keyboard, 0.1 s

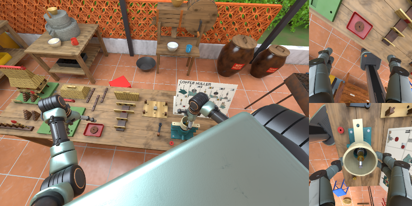R 211 721 318, 0 100 0, 11 0 99, 69, tips 0 -45 145, 12 40 147, -12 41 147. L -428 669 269, 0 100 0, 90 0 44, 126, tips 0 75 145, 12 -74 147, -12 -74 147. Base. Head -26 57. Camera 1680, 0 84 54, 100 0 0

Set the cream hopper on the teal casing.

R> f3 x15
